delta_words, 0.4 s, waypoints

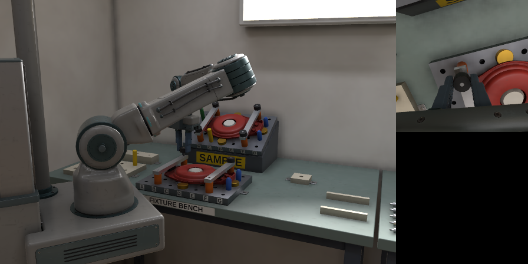R -52 359 1359, 0 100 1, 82 0 -57, 27. Base. Camera 455, 0 22 98, 100 0 0

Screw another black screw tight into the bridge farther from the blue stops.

R down 12 cw 2 close 27 B500500500
